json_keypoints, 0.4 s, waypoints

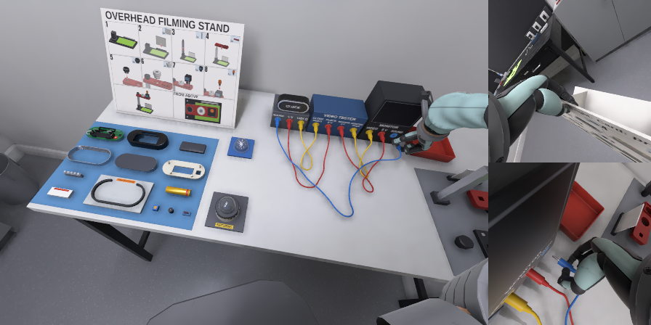R 434 -593 832, 39 34 -86, -34 -81 -48, 2, tips 16 27 90, 16 47 92, 6 38 53. L -129 629 768, 0 -1 -100, 0 -100 1, 0, tips -2 -44 100, 16 -36 101, 3 -51 107. Base. Head -14 46. Camera 150 -20 1324, 55 -17 -82, -24 -97 4
{"right": {"points": [388.0, -634.5, 934.2, 438.3, -584.2, 836.9, 430.5, -602.3, 826.2], "thumb": [15.9, 27.3, 89.9], "index": [15.9, 46.9, 91.7], "middle": [5.6, 37.9, 53.0]}, "left": {"points": [-129.1, 630.6, 887.9, -129.4, 619.4, 768.0, -129.3, 639.4, 767.8], "thumb": [-1.6, -43.7, 99.9], "index": [16.4, -36.5, 100.7], "middle": [3.2, -50.6, 106.7]}, "base": [0.0, 0.0, 0.000], "head": [-0.250, 0.798]}

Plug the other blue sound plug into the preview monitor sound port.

{"right": {"points": [388.6, -631.4, 932.2, 444.9, -584.9, 836.5, 438.5, -601.2, 826.9], "thumb": [16.5, 32.5, 87.8], "index": [16.6, 42.0, 88.8], "middle": [5.6, 37.5, 53.7]}, "left": {"points": [-129.0, 630.7, 888.8, -129.7, 619.3, 768.9, -129.6, 639.3, 768.7], "thumb": [13.6, -58.6, 94.7], "index": [17.1, -34.6, 100.0], "middle": [3.4, -39.5, 101.6]}, "base": [0.0, 0.1, 0.000]}
